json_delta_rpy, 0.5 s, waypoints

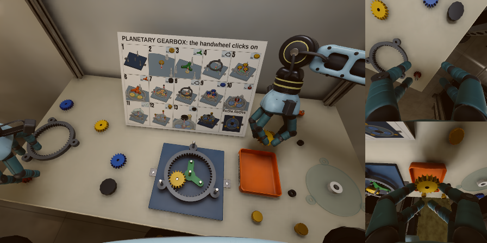R 354 -239 114, -48 11 -87, -15 -99 -4, 41, tips 19 -27 131, 19 31 131, -19 11 127, -19 -11 127. L 292 367 135, 0 0 -100, -94 -34 0, 56, tips 18 36 131, 19 -36 131, -19 -36 131, -19 36 131. Base. Head -1 56. Camera 124 -1 540, 56 -1 -83, -2 -100 0

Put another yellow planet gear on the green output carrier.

{"right": {"position": {"x": -88.9, "y": 114.8, "z": 2.9}, "rotation": {"roll": -1.9, "pitch": 0.3, "yaw": 40.9}, "grip": 0.24, "thumb": {"thumb_x": 0.0, "thumb_y": 14.3, "thumb_z": -3.5}, "index": {"index_x": 0.0, "index_y": -23.8, "index_z": -6.5}, "middle": {"middle_x": 0.0, "middle_y": -3.2, "middle_z": -1.3}, "ring": {"ring_x": 0.0, "ring_y": 4.4, "ring_z": -1.9}}, "left": {"position": {"x": 0.3, "y": 0.4, "z": -0.2}, "grip": 0.50, "thumb": {"thumb_x": 0.0, "thumb_y": 0.2, "thumb_z": 0.6}, "index": {"index_x": 0.0, "index_y": -0.1, "index_z": 0.2}, "middle": {"middle_x": 0.0, "middle_y": 0.5, "middle_z": 0.2}, "ring": {"ring_x": 0.0, "ring_y": -0.3, "ring_z": 0.1}}, "base": {"forward": 0.0, "left": 0.1, "turn_left": 0.0}}
